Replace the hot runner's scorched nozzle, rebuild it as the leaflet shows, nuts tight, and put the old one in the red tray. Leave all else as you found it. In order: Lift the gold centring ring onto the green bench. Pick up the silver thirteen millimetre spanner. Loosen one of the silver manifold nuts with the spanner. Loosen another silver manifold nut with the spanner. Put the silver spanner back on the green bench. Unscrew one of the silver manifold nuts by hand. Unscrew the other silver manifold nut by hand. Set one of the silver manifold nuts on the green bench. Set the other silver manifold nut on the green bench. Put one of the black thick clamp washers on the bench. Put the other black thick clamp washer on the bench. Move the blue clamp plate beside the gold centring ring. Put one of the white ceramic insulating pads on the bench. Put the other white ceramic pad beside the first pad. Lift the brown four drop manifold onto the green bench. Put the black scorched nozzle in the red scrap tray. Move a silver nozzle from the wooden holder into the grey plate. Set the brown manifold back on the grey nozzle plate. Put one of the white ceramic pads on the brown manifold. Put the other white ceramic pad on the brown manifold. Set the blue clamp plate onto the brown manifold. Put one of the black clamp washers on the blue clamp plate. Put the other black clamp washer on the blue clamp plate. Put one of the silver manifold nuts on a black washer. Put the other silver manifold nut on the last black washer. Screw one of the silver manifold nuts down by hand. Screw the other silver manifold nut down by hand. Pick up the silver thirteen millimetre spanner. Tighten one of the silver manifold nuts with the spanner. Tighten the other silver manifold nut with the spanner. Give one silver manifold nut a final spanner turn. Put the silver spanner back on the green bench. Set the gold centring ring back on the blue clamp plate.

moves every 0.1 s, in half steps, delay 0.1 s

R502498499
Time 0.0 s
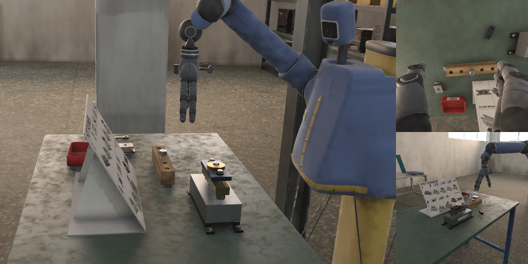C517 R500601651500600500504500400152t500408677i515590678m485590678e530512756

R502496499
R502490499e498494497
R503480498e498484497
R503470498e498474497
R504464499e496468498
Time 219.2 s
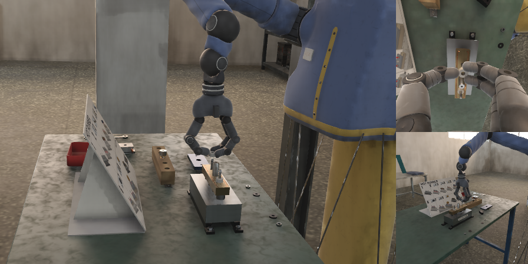C517 R520613576504600501598496520007t500483658i515510660m485515660e486481670

R567496512
R596520518e508516471
R606546520e508530461
R600562520e506544455
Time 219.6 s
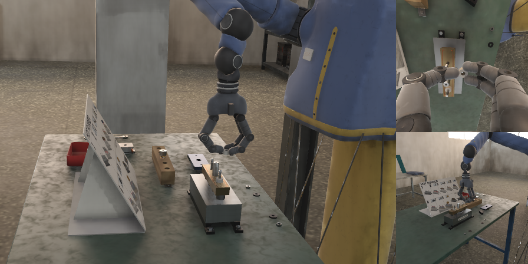C517 R532613578504600501598496520007t500483658i515510660m485515660e487481667

R592576518e504558452
R580586517e504566452
R569600515e504576452
R553600510t500502499m500497499
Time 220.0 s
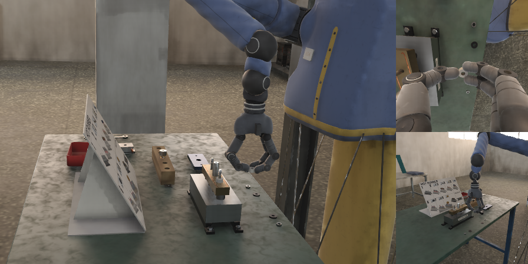C517 R551628582504600501598496520007t500483658i515510660m485515660e489492657

R535588506t500503499i500498499
R518570504
R507544502m500497499
R503524500m500496499
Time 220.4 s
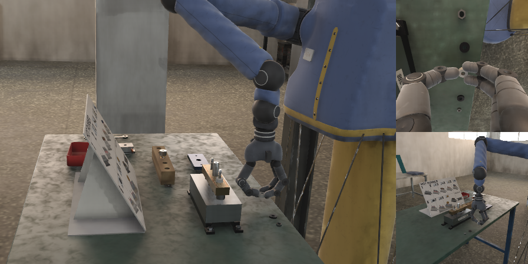C517 R559647584504600501598496520007t500483658i515510660m485515660e490506649

hold
Rt500502499i500499500m500497499
hold
Ri500498500
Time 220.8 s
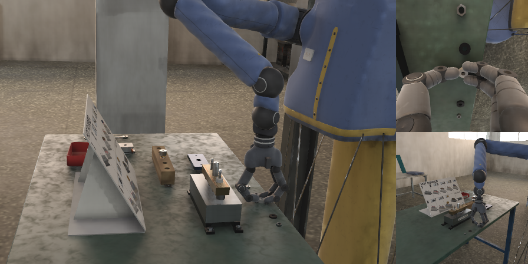C517 R559650584504600501598496520006t500483658i515510660m485515660e490509648

Ri500499499m500498499
Rt500501500i500500499m500499500
Rt500499500i500501500m500501500
Rt500497500i500503500m500503500
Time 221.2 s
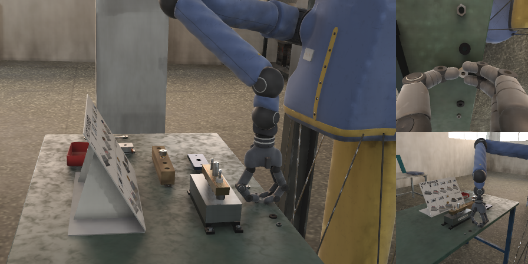C517 R559650584504600501598496520007t500483658i515510660m485515661e490509648

Rt500496500i500504500m500504500
Rt500494501i500508500m500506500
Rt500492501i500512501m500507500
Rt500492502
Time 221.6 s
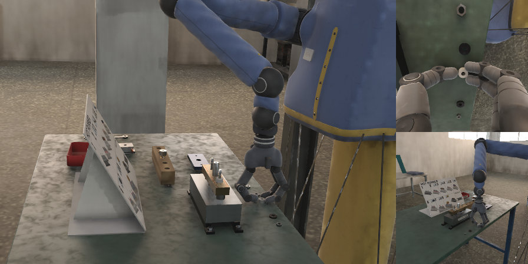C517 R559651584504600501598496520016t500479658i515516660m485520660e490509648

Rt500493501i500504500m500501499
Rm500499500
hold
Rt500498502
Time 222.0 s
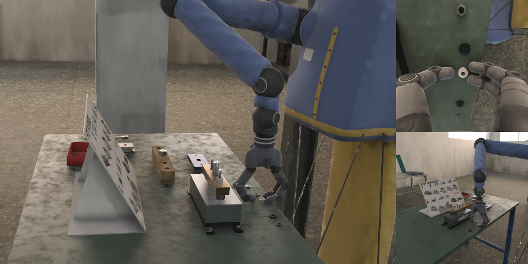C517 R559650584504600501598496520027t500473658i515522660m485522660e490509648

Rt500499502
Rt500500502
hold
R502496499t500500502
R503484500t500501502
R502462499t500501500e498470511
R495432494t500504497i500497499m500497499e499446518
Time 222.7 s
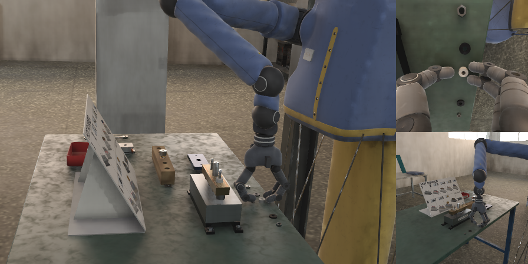C517 R559649584504600501598496520027t500473660i515522660m485522660e490508649

R485408484t500502499i500499500m500499500
R470398470t500503499i500499500m500498499
R455398457t500505498i500497499m500497498
R439404443t500501500i500500501m500501500e508438521
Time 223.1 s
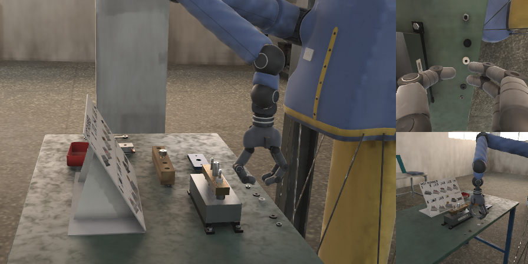C517 R555632581504600500598496520022t500476658i515521660m485521660e490495653

R429414436i500501501m500501501e512444513
R423430428e514460502
R418450424e516478491
R416480423e516500475
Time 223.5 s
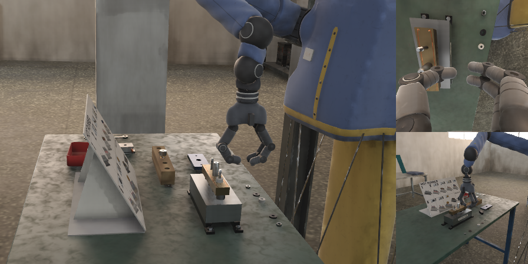C517 R540614568505600501598495520021t500478658i515521660m485521660e493483656

R424506430e514514469
R453528455
R480536480
R496524495
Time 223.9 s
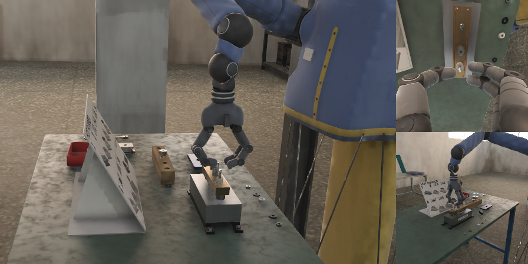C517 R525614554505600502598495520021t500477658i515521660m485521660e495485651

hold
hold
hold
R503514500
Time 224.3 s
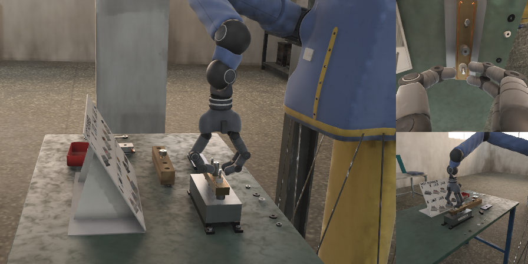C517 R524618554505600501598495520021t500477658i515521660m485521660e495487650

R503528500
R503532500
R503520500
R503510500
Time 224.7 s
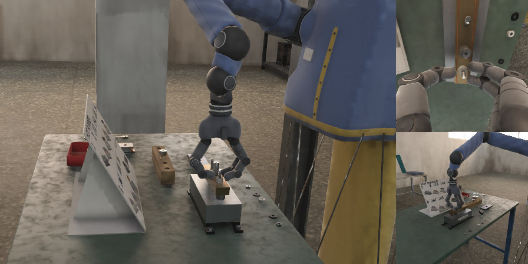C517 R524622554504600501598495520021t500477658i515521660m485521660e495490649

hold
hold
Rt500504501i500495500m500496500
Rt500505500m500495500
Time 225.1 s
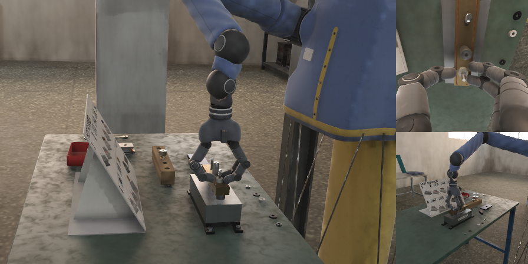C517 R524624554504600501598496520021t500478658i515521660m485521660e494491649

Ri500494500m500495500
Rt500504500i500494500m500495500
Ri500494500m500495500
Rt500498500i500494499m500500499
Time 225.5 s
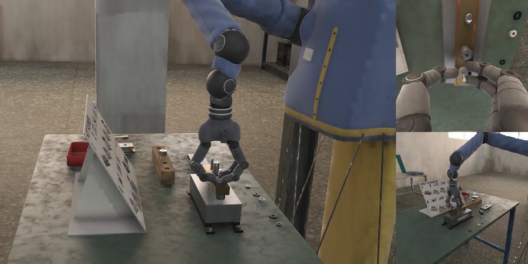C517 R524624554504600501598496520010t500482659i515514661m485515661e494491649

Ri500494499m500501499
Rt500501499i500499499m500498499
Rt500504499i500500499m500496499
Ri500500499
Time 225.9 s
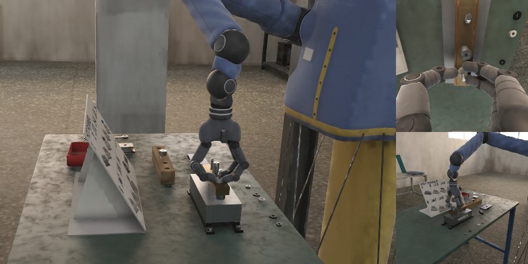C517 R524624554504600501598496520010t500481658i515510660m485516660e494491649

Rt500502500i500498499
hold
R503498500
R503490500
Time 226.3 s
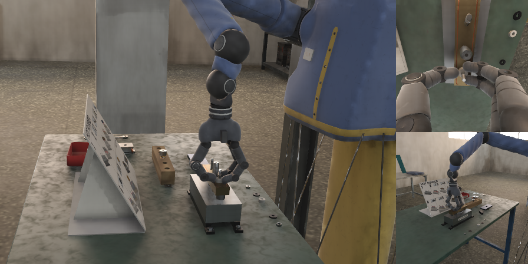C517 R524624554504600501598496520008t500482658i515511660m485515660e494491649

R503480500
R503466500
R503456500t500503499
R503454500
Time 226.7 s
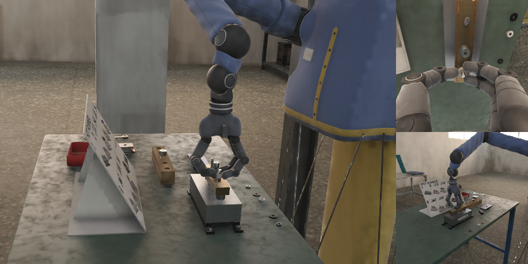C517 R524619554504600501598496520008t500482659i515510660m485514660e495489650

R503466500m500496499
R503482500t500503498e506486501
R502492499e503496498
Re502502496
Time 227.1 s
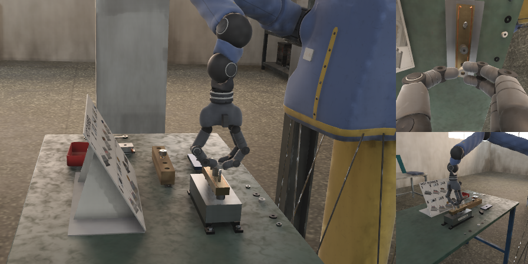C517 R524613554504600501598496520007t500483659i515510660m485514661e495484651

hold
R504496502i500498499
R514486505
R528478514
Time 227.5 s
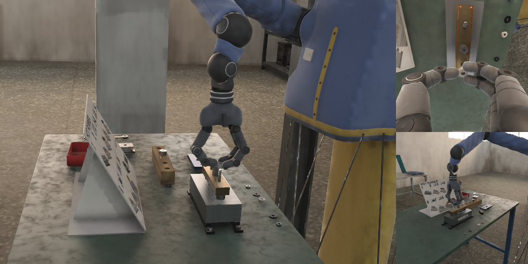C517 R524613554504600501598496520007t500483658i515510660m485514661e496484651

R558492527
R584516542
R595542546e496524491
R595558546e498534481
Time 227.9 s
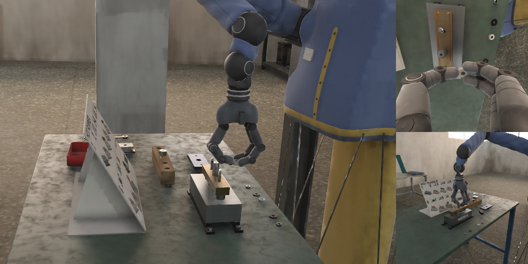C517 R535613559504600501598496520007t500483658i515510660m485514661e495484652

R587572542e499546476
R582584538
R566592531
R555602526
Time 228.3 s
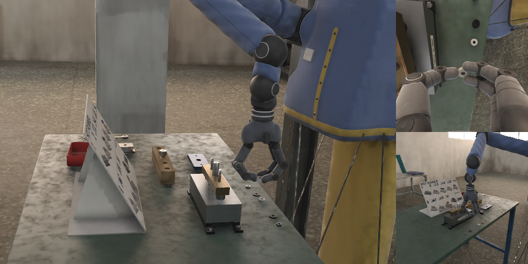C517 R555630569504600501598496520007t500483658i515510660m485514661e495492647

R536592515
R519574508e500554483
R508550504
R504530502
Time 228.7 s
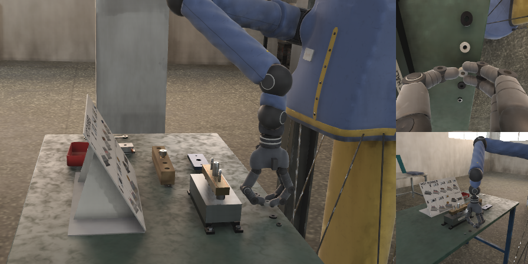C517 R561648572504600501598496520007t500483658i515510660m485514661e496507641

R503510500
hold
hold
Rm500497499
Rt500501500i500499500m500499500
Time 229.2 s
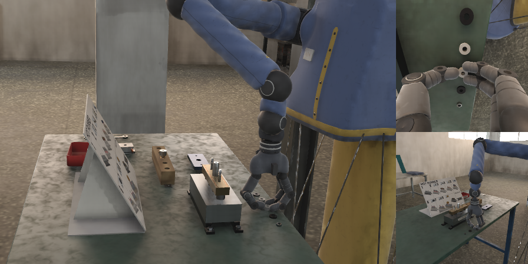C517 R562651572504600501598496520006t500483658i515510660m485514660e496509640

Rt500499500i500501500m500501500
Rt500498500i500502500m500502500
Rt500496500i500504500m500504500
Rt500495500i500505500m500505500
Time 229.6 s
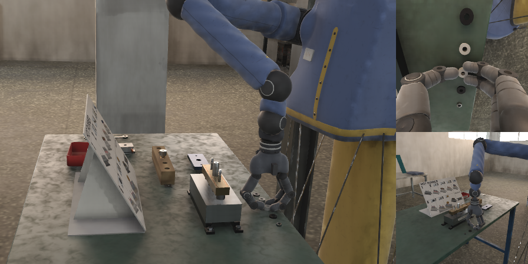C517 R562651572504600501598496520009t500482658i515511660m485515660e496509640

Rt500492502i500512500m500508500
Rt500492502i500513500m500508500
Rt500493502i500507500m500505500
Ri500501501m500501500
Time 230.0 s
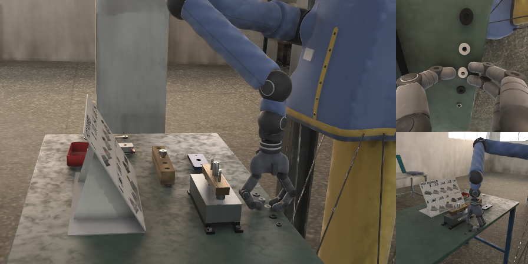C517 R562651572504600501598496520025t500475658i515523659m485523660e496509640

Rm500498500
hold
hold
R500486500t500498502
R500466500t500492502i500505500m500506500
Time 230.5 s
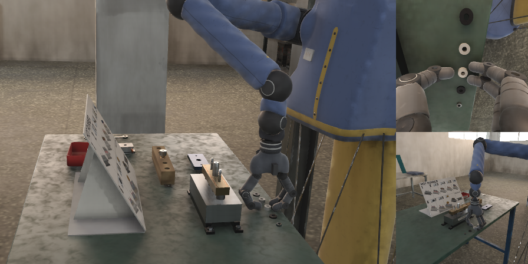C517 R562650572504600501598496520027t500473658i515522660m485522660e496509640

R490440497t500489502i500512500m500512500
R479418496t500494500e493442528
R462402493t500498499e494430535
R451396492e491426544
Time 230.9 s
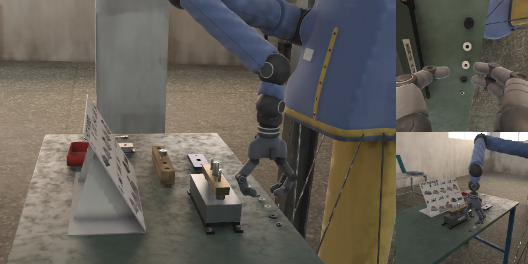C517 R558637571504600501598496520047t500463660i515533660m485533660e495501644

R442394489t500501499
R436396488501500502500
R431402485
R422410484
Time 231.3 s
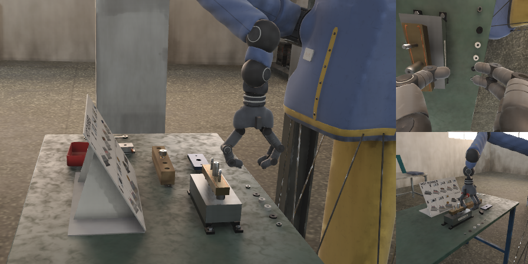C517 R545615569504600500598496520047t500464659i515534660m485534660e493486653

R411436482500500503500e497458535
R407472483e495480524
R429530486e490520503
R456578491e483554488
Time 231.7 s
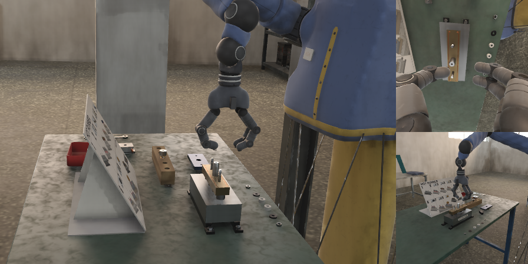C517 R527605566503600500598497520047t500464659i515534660m485534660e493477661

R481584494e485556484
R496560498
R503530500
hold
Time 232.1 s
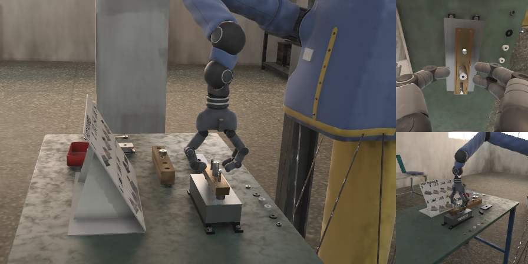C517 R522621565503600501598497520047t500464659i515534660m485534660e490486659

hold
hold
R502510499
R503520498
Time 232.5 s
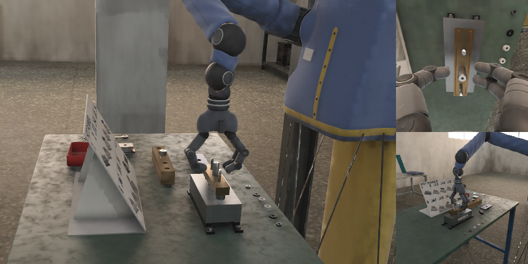C517 R522621565502600500598498520047t500464659i515534660m485534660e490487658

R504526499
R503526500
R503524500
R502516499
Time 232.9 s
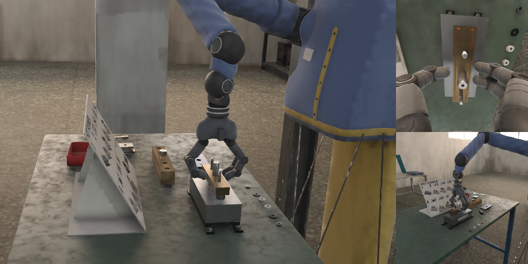C517 R522627565503600501598497520047t500464659i515534660m485534660e489491657

R502506499
hold
R504498499t500503500i500497500m500496500
Rt500504500i500496500m500495500
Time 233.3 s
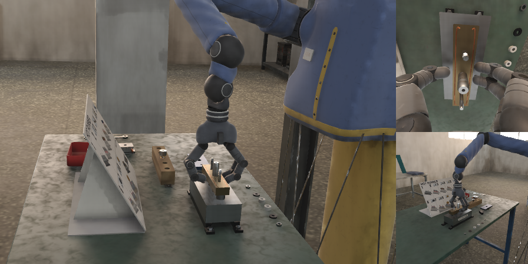C517 R522629565502600500598497520047t500465659i515534660m485534660e489493657

Ri500495500m500495500
Rt500506500i500495500m500495500
Ri500495500m500495500
Rt500504500i500495500m500500499
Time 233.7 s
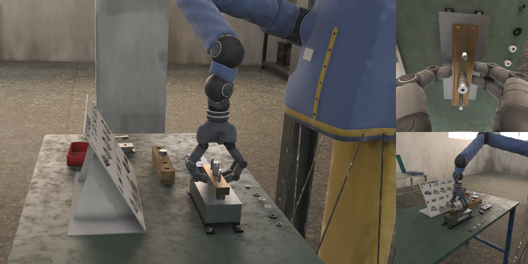C517 R523628565502600500598497520036t500470659i515529661m485528660e489493656

Rt500501498i500497498m500497498
Rt500508495i500492496m500491496
Rt500515492i500486493m500485494
Rt500517492i500485493m500485494
Rt500517492i500485493m500484494
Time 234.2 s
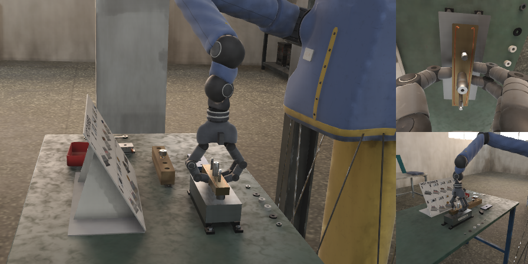C517 R523629565502600500598498520032t500472658i515527660m485527659e489493656

Ri500485494
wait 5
R500490500
R500484500
R503472500
R503460500
R503450500
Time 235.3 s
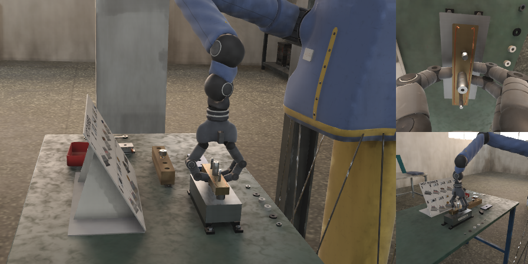C517 R522628565503600500598497520032t500472658i515527660m485527660e489492657

R503450500e508468507
R502448499
R502450499
R503458500
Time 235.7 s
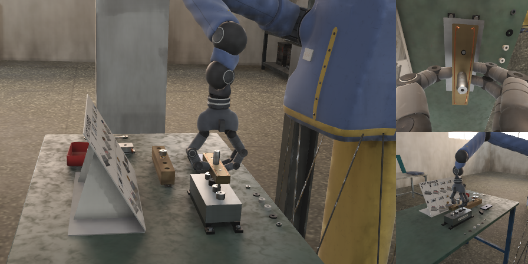C517 R523619565502600501598498520032t500472658i515526660m485526660e490485659

R503460500
R502472499
R502484499
hold
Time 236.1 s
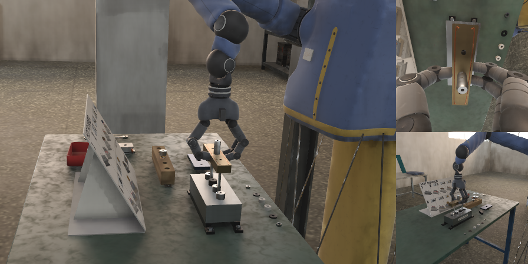C517 R522612565502600500598498520032t500472658i515526660m485526660e491482660

hold
R500484507
R497476520
R493474543
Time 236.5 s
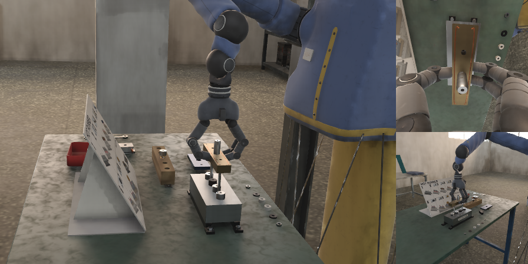C517 R522612565503600501598497520032t500472658i515526660m485526660e491482661

R488478567e476486558
R481484584e470488573
R480490596e466492584
R479496598e466496588
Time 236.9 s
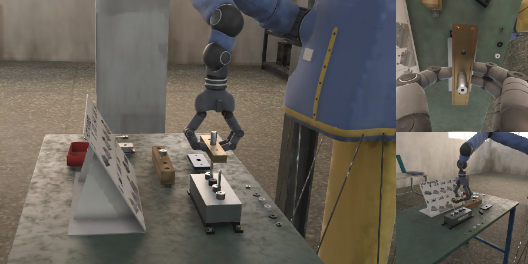C517 R520609578502600500598498520032t500472658i515526660m485526660e486478672

R480498596e471498587
R480502596e474500588
R481504594e475502587
R481506597502500499500e477500592
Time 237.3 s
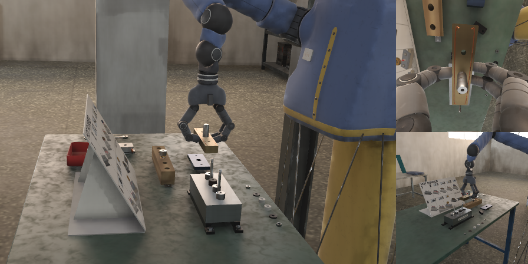C517 R515611598502600500598498520032t500472658i515526660m485526660e480478691

R481504594e480506590
R480506596500500500500e484508592
R481508594e487508595
R480510596e490510596
